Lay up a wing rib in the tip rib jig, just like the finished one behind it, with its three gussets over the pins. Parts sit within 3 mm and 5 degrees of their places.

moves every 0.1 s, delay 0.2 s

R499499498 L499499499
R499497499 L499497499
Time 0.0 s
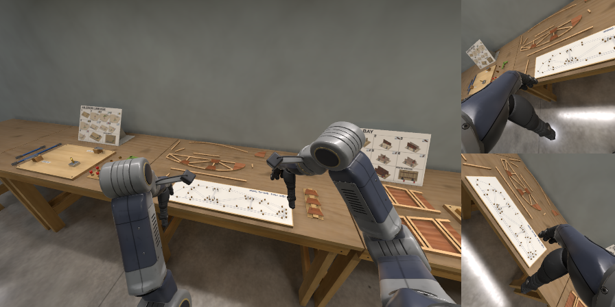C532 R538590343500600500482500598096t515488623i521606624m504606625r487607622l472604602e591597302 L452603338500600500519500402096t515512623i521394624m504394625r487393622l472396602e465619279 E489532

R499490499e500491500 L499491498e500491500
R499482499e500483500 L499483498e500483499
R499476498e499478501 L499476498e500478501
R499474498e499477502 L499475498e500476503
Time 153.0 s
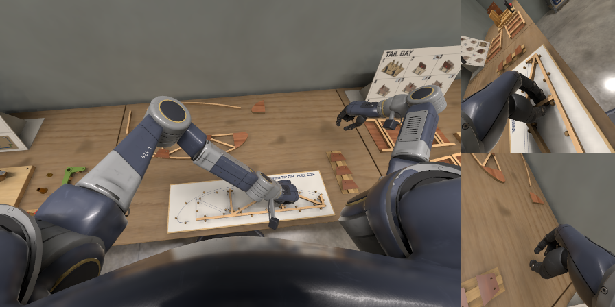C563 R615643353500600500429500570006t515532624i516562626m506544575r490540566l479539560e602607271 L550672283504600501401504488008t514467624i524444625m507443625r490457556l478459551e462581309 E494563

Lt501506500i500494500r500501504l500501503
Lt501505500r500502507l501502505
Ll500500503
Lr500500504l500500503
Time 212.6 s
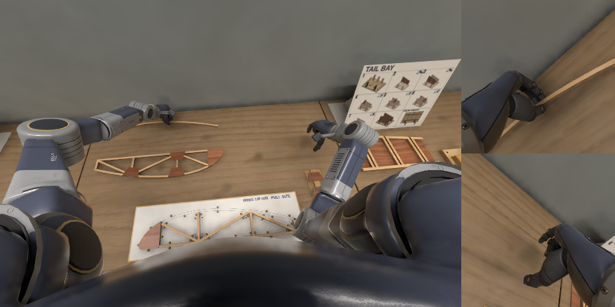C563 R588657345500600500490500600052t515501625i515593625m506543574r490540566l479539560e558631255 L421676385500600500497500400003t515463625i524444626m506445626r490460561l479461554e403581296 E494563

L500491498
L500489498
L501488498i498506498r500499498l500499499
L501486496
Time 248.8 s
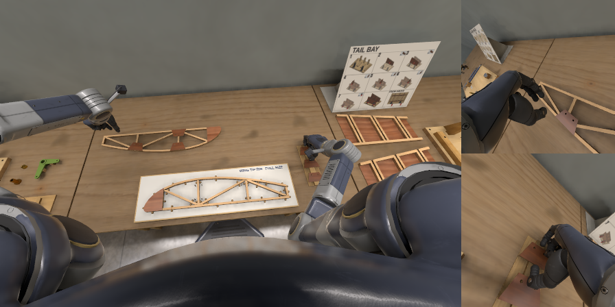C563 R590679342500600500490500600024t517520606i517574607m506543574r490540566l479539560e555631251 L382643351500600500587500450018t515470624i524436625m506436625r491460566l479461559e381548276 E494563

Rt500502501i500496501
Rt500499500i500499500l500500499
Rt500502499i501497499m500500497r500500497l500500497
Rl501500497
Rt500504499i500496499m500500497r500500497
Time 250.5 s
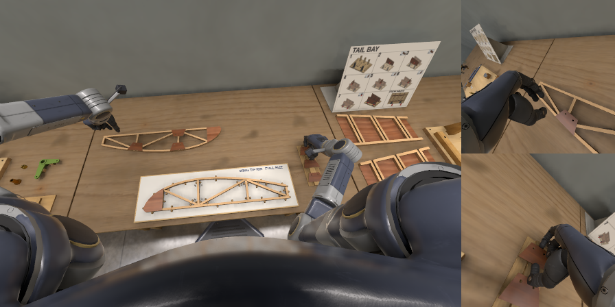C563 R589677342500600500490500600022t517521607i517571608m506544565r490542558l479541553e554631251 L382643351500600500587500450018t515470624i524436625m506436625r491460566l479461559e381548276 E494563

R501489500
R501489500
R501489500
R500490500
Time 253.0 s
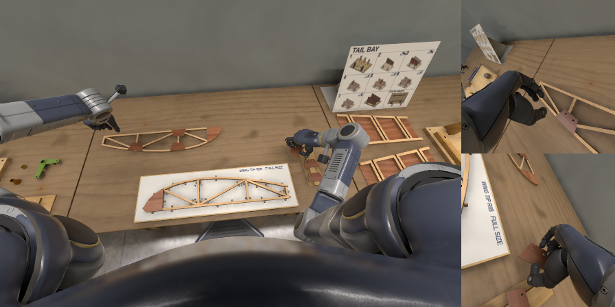C563 R569663334500600500421500561022t517521607i517571608m506544565r490542558l479541553e559631255 L382643351500600500587500450018t515470624i524436625m506436625r491460566l479461559e381548276 E494563

R487499492500483500500
R486499492500483500500
R487499492500483500500
R487499492500484501500
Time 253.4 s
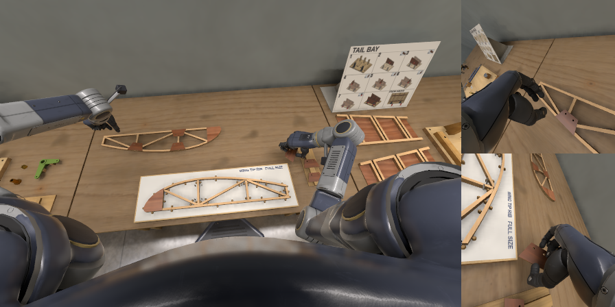C563 R563663331501600500407501538022t517521607i517571608m506544565r490542558l479541553e560630257 L382643351500600500587500450018t515470624i524436625m506436625r491460566l479461559e381548276 E494563

R486499491500484501500
R486500491500483500500
R486500491500483500500
R486500491499483500500
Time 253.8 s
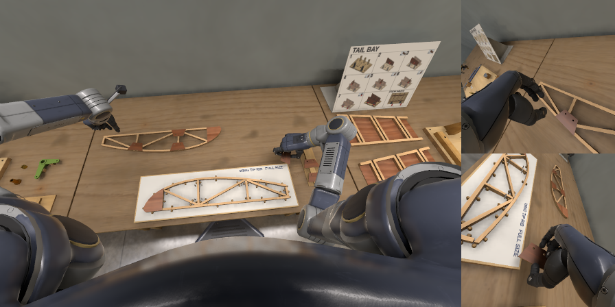C563 R556663327500600500401500513022t517521607i517571608m506544565r490542558l479541553e561630258 L382643351500600500587500450018t515470624i524436625m506436625r491460566l479461559e381548276 E494563

R486500492500484500500
R486500492500484500500
R486499491500483501500
R486499492500483501500
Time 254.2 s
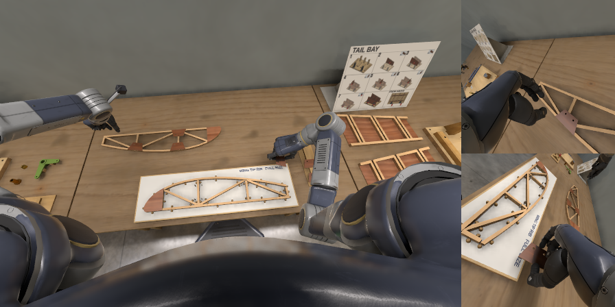C563 R550663324501600500401501488022t517521607i517571608m506544565r490542558l479541553e562630259 L382643351500600500587500450018t515470624i524436625m506436625r491460566l479461559e381548276 E494563

R487499492500484500500
R487499492499483500500e507498507
R487499492499483500500
R487500491499484499500e511497507
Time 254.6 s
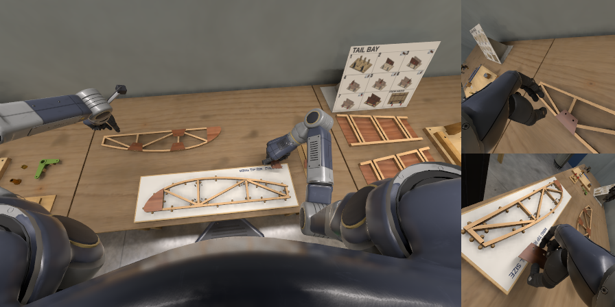C563 R544663321500600500408500462022t517521607i517571608m506544565r490542558l479541553e563629262 L382643351500600500587500450018t515470624i524436625m506436625r491460566l479461559e381548276 E494563

R486501490499484499500e514496507
R486502489499484499500e514495508
R486502489499483500500e512495509
R485501488499483500500e510495511
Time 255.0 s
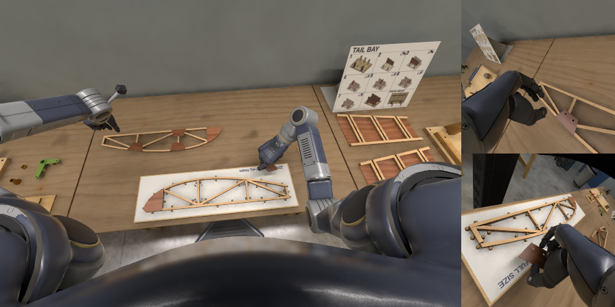C563 R537663316502600498420501440022t517521607i517571608m506544565r490542558l479541553e568628264 L382643351500600500587500450018t515470624i524436625m506436625r491460566l479461559e381548276 E494563

R485501488499484499500
R484502488499484499500e505495513
R484502488498483499500
R485501489499483499500e503494517
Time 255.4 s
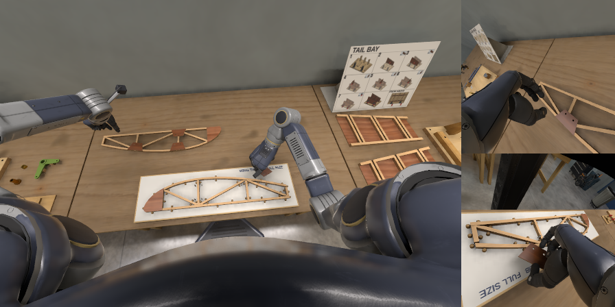C563 R530664312504600498438501422022t517521607i517571608m506544565r490542558l479541553e572626269 L382643351500600500587500450018t515470624i524436625m506436625r491460566l479461559e381548276 E494563

R485500490499484500500
R486501489499484500500e500494517
R486502488499483500500e501492519
R485502488499484499500e501490522
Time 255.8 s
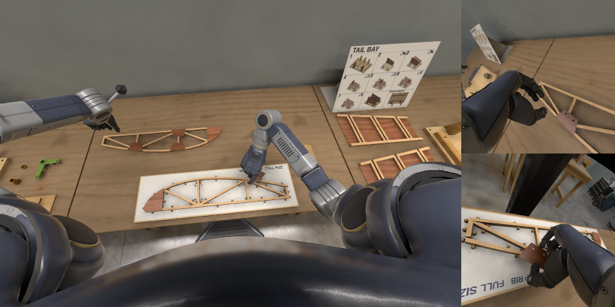C563 R523665307506600497460500408022t517521607i517571608m506544565r490542558l479541553e572624275 L382643350500600500587500450018t515470624i524436625m506436625r491460566l479461559e381548276 E494563

R486502488499484499500e499489524
R487505490499485500500e498489522
R489510492499488500500e497490519
R495512495e499493513
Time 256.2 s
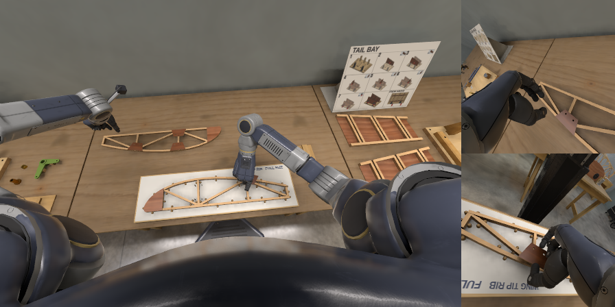C563 R517666302508600497484499401022t517521607i517571608m506544565r490542558l479541553e572619285 L382643350500600500587500450018t515470624i524436625m506436625r491460566l479461559e381548276 E494563

R499511498500498500500
R501506499
R501502498500500501500
hold
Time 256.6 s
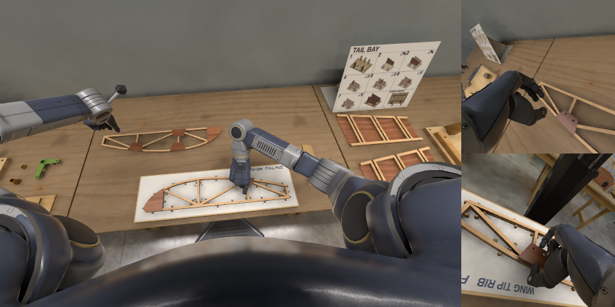C563 R515671301509600497490498400022t517521607i517571608m506544565r490542558l479541553e571617288 L382643350500600500587500450018t515470624i524436625m506436625r491460566l479461559e381548275 E494563

hold
hold
R501500501501500498500e500494509
R501500502502500496500
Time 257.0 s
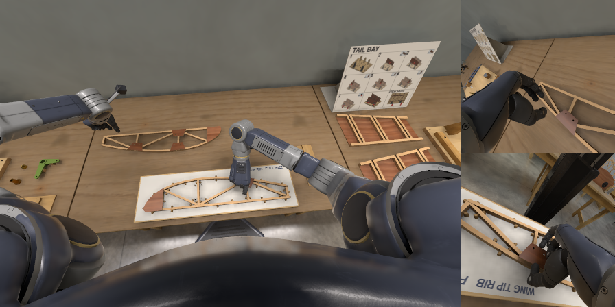C563 R515671301509600497490498401022t517521607i517571608m506544565r490542558l479541553e572618288 L382643350500600500587500450018t515470624i524436625m506436625r491460566l479461559e381548276 E494563

hold
hold
hold
hold
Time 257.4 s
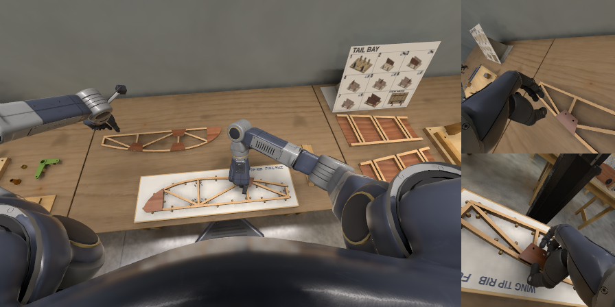C563 R515671302512599499490500401022t517521607i517571608m506544565r490542558l479541553e572616290 L382643350500600500587500450018t515470624i524436625m506436625r491460566l479461559e381548276 E494563

hold
hold
R502500499
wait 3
Re501496505
R500500499
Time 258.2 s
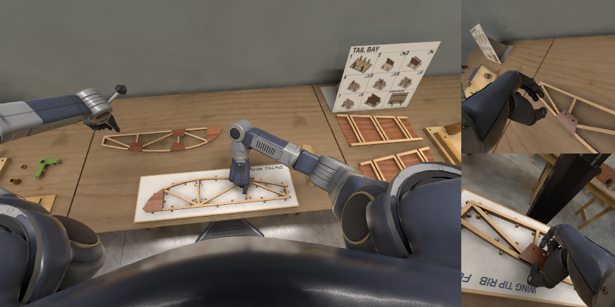C563 R515671302512599499490500401022t517521607i517571608m506544565r490542558l479541553e572616290 L382643350500600500587500450018t515470624i524436625m506436625r491460566l479461559e381548276 E494563

Re501495507
R500501499
R501501500500500500500e501495507
R501501499
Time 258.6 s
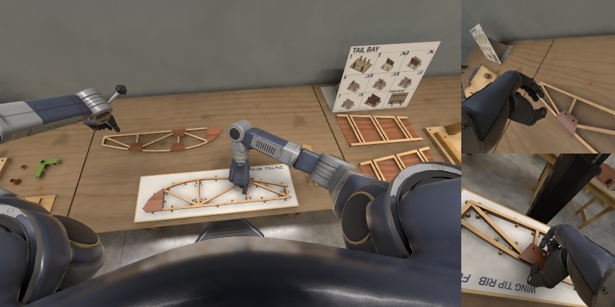C563 R515671302512599499490500401022t517521607i517571608m506544565r490542558l479541553e573614292 L382643350500600500587500450018t515470624i524436625m506436625r491460566l479461559e381548276 E494563

R501501499
hold
hold
hold
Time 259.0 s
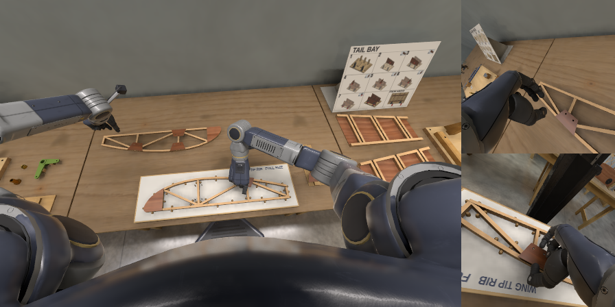C563 R515672302512599499490500401022t517521607i517571608m506544565r490542558l479541553e573614293 L382643350500600500587500450018t515470624i524436625m506436625r491460566l479461559e381548275 E494563

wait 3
R501500499500500499500
R500501498
R500501498
R501502498
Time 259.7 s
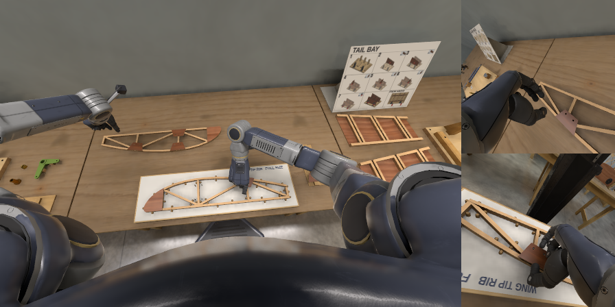C563 R515672302513599499490500401022t517521607i517571608m506544565r490542558l479541553e572614293 L382643350500600500587500450018t515470624i524436625m506436625r491460566l479461559e381548276 E494563

R502503499
hold
R501501499
R500501499
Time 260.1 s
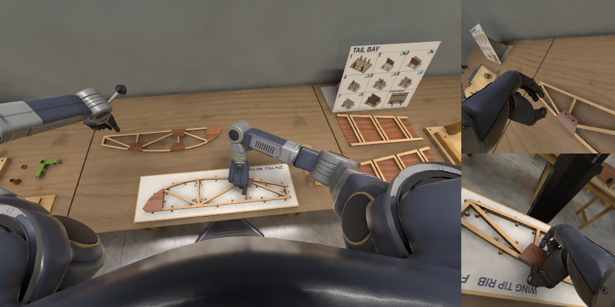C563 R515673302513599499490500401022t517521607i517571608m506544565r490542558l479541553e572614293 L382643350500600500587500450018t515470624i524436625m506436625r491460566l479461559e381548276 E494563

hold
hold
hold
Rt500502499i500497499
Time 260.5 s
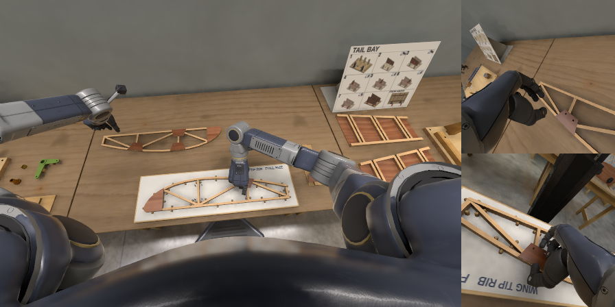C563 R515673302513599499490500401022t517521607i517571608m506544565r490542558l479541553e572614293 L382643350500600500587500450018t515470624i524436625m506436625r491460566l479461559e381548276 E494563

Rt499500500i500499500
Rt500498500i500502500
Rt499497500i500503500
Rt499495501i499506500m500500501r500500501l500500501
Ri499505500m500499505r500500502
Rt500498500m500500506l500499502
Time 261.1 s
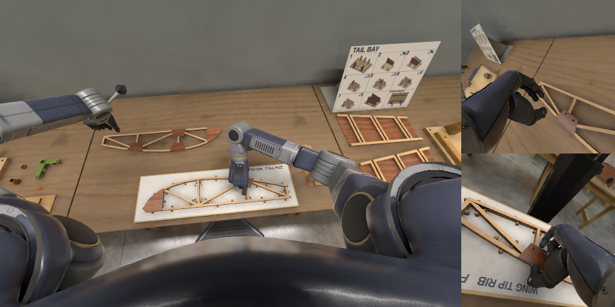C563 R515673302513599499490500401025t516519607i517574608m506544565r490542558l479541553e572614293 L382643350500600500587500450018t515470624i524436625m506436625r491460566l479461559e381548276 E494563

Rm500500506r500497504l501497503
Rm500500504r500497504l501498503
Rm500500503l501499503
Rr500500502
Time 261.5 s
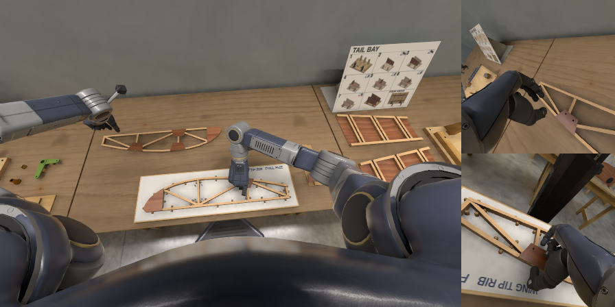C563 R515673302513599499490500401030t516516607i516578608m506544572r490540562l479538556e572614293 L382643350500600500587500450018t515470624i524436625m506436625r491460566l479461559e381548276 E494563

hold
Rr500501501l500500501
Rr500501501
Rr500501501
R501497499r500500501l500501501
R501492499e501495506
R505484501e507488511
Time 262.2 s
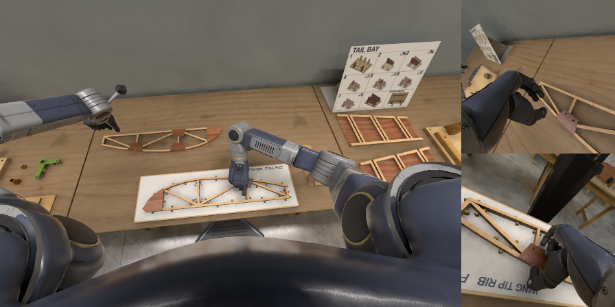C563 R515673302513599499490500401030t516516607i516578608m506544574r490540565l479538559e572614293 L382643350500600500587500450018t515470624i524436625m506436625r491460566l479461559e381548276 E494563

R511476503500499500500e515481515
R523478506500498501500e524475515
R537488510500498502500e532473509
R545496512499498502500e534472504
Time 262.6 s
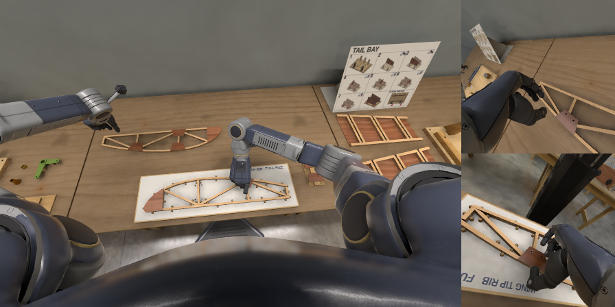C563 R518666303513599499491500400030t516516607i516578608m506544574r490540566l479539559e579606298 L382643350500600500587500450018t515470624i524436625m506436625r491460566l479461559e381548276 E494563

R546499513499497502500
R546501513500496502500e526486491
R546502512500496502500
R545501513500497502500
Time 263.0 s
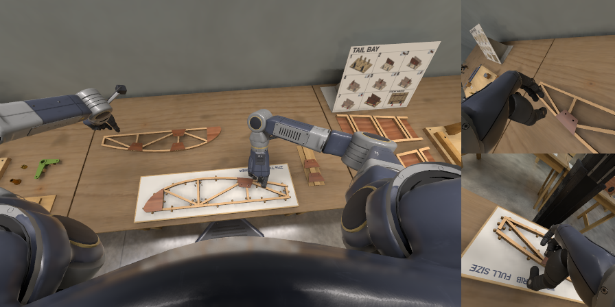C563 R537664309510600499495500400030t516516607i516578608m506544574r490540566l479539559e593597297 L382643350500600500587500450018t515470624i524436625m506436625r491460566l479461559e381548275 E494563

R545500513500497502500
R545499513500497502500e519479496
R545499514501497502500e518473500
R544500514501496502500
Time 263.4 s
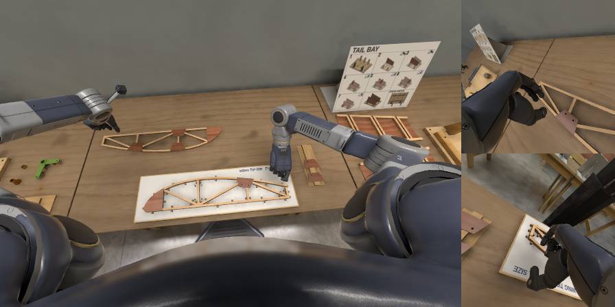C563 R557664314506600499500499400030t516516607i516578608m506544574r490540566l479539559e603591292 L382643350500600500587500450018t515470624i524436625m506436625r491460566l479461559e381548276 E494563

R543501513500496502500
R544502512500497502500 L500499499
R544502513501497502500e507490498
R536509511500497502500
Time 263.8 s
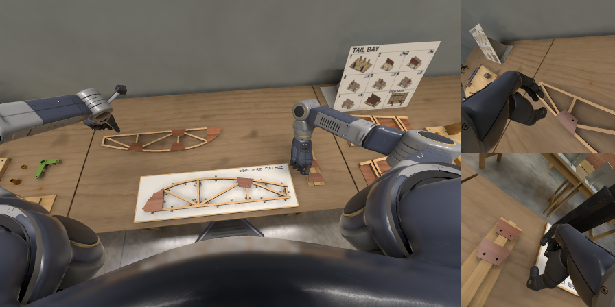C563 R576665321502600500506500400030t516516607i516578608m506544574r490540566l479539559e608585289 L382643350500600500587500450018t515470624i524436625m506436625r491460566l479461559e381548275 E494563

R523521507500498501500
R511524503
R503517501
R500509500
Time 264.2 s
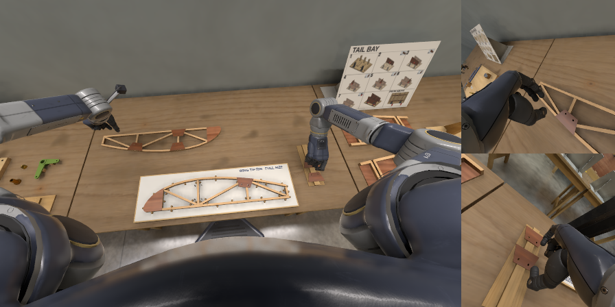C563 R589671325499600500509500400030t516516607i516578608m506544574r490540566l479539559e607586290 L382642350500600500587500450018t515470624i524436625m506436625r491460566l479461559e381548275 E494563

hold
R500500498
hold
hold
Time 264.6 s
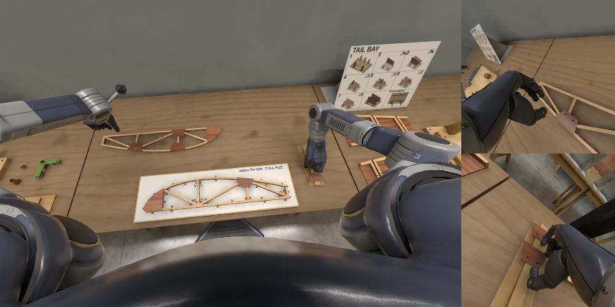C563 R590675326500600500509500400030t516516607i516578608m506544574r490540566l479539559e606587290 L382643350500600500587500450018t515470624i524436625m506436625r491460566l479461559e381548275 E494563

hold
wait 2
R499499499
hold
R499499500
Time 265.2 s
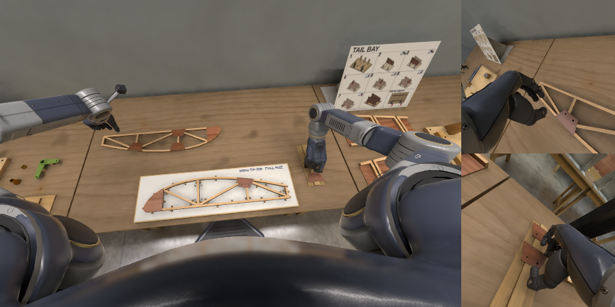C563 R590675326500600501509501400030t516516607i516578608m506544574r490540566l479539559e606587290 L382643350500600500587500450018t515470624i524436625m506436625r491460566l479461559e381548275 E494563

hold
R500500499
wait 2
R501501499
R502503498
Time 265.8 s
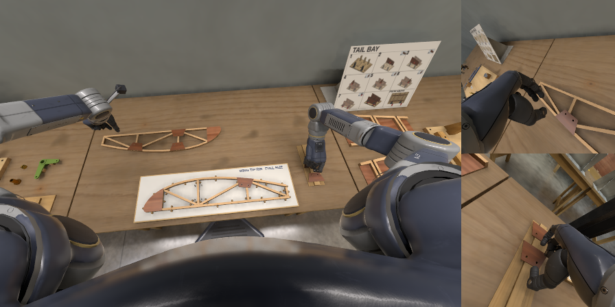C563 R589675326500600501509501400030t516516607i516578608m506544574r490540566l479539559e606587290 L382643350500600500587500450018t515470624i524436625m506436625r491460566l479461559e381548275 E494563

R502504498
R502504499
R502504499
R501503499500499500500
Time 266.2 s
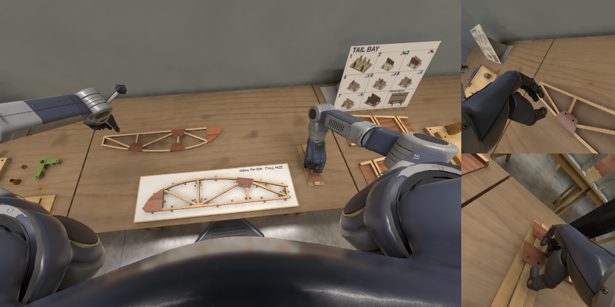C563 R590676325500600500509501400030t516516607i516578608m506544574r490540566l479539559e605588290 L382642350500600500587500450018t515470624i524436625m506436625r491460566l479461559e381548275 E494563

R501501499
R501500499500500500500
hold
hold
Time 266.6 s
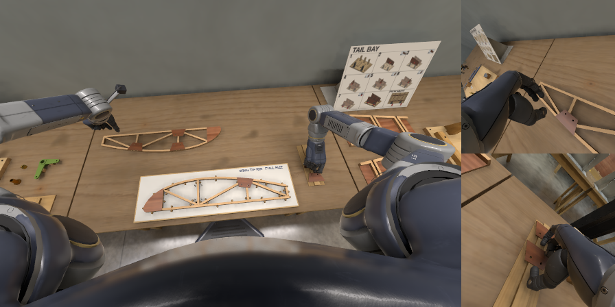C563 R591677326500600500510500400030t516516607i516578608m506544574r490540566l479539559e605588291 L382643350500600500587500450018t515470624i524436625m506436625r491460566l479461559e381548275 E494563

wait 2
R500500499
R500501499
hold
R500501499
hold
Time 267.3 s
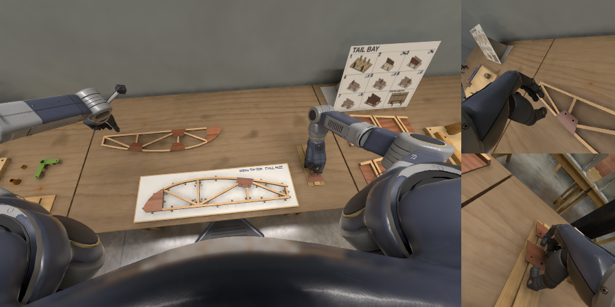C563 R591678326500600500509500400030t516516607i516578608m506544574r490540566l479539559e605589291 L382642350500600500587500450018t515470624i524436625m506436625r491460566l479461559e381548275 E494563

R499501499
hold
hold
hold
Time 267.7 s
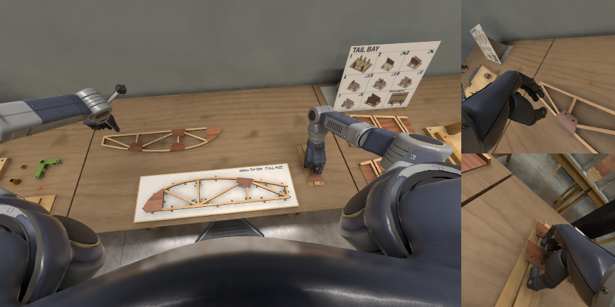C563 R591678326500600500510500400030t516516607i516578608m506544574r490540566l479539559e605589291 L382642350500600500587500450018t515470624i524436625m506436625r491460566l479461559e381548275 E494563

Ri500501500
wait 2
Rt501505499i501495500
hold
Rt500505500i500495500
Rt500503500i500495500
Ri500495500
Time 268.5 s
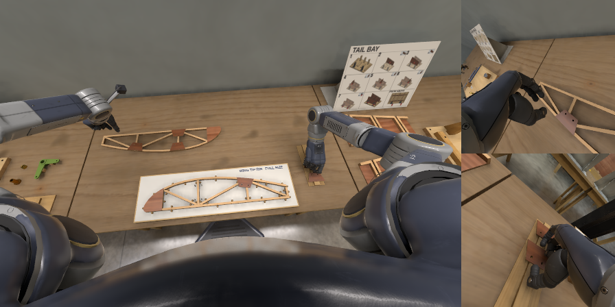C563 R591678326500600500510500400024t517520606i517574608m506544574r490540566l479539559e605589291 L382643350500600500587500450018t515470624i524436625m506436625r491460566l479461559e381548275 E494563

Rt500498500i500499500
Rt500500499i500498499m500500499r500501499l500500499
Rt500503499i500497499m500500497r500500497l500500497
Rt500503499
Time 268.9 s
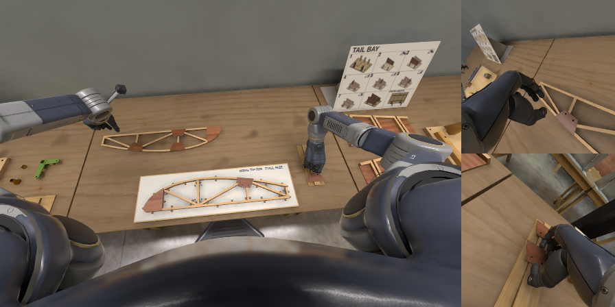C563 R591678326500600500509500400022t516520606i517571607m506544574r490540565l479539559e605589291 L382642351500600500587500450018t515470624i524436625m506436625r491460566l479461559e381548276 E494563

Rt500504499i501495499m500500497r500500497l501500497
Rm500500497r500500497
Rm500500497r500500497l500501498
Rm500500497r500500497l500501498
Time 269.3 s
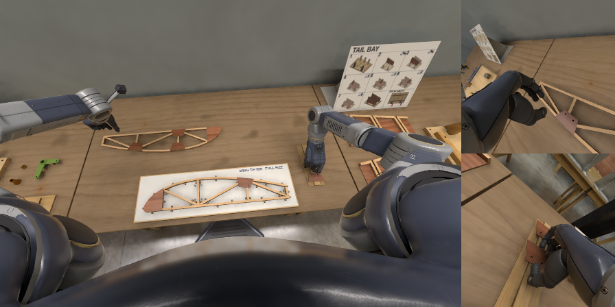C563 R591678326500600500510500400022t517521607i517571608m506544570r491540561l479539555e605589291 L382643350500600500587500450018t515470624i524436625m506436625r491460566l479461559e381548275 E494563

hold
Rm500500497r499501498l500501498
hold
hold
Rm500501499r500502499
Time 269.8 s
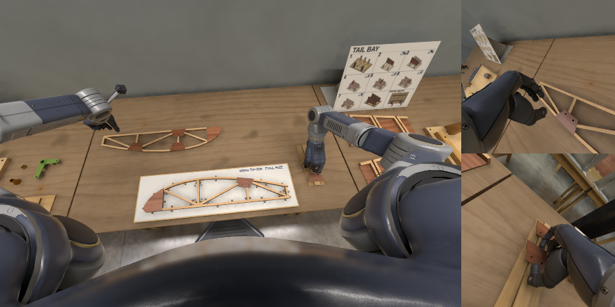C563 R591678326500600500509500400022t517521607i517571608m506544566r490540558l479541553e605589291 L382643350500600500587500450018t515470624i524436625m506436625r491460566l479461559e381548275 E494563

hold
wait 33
R501498499
R501496498e501494503
R500494498
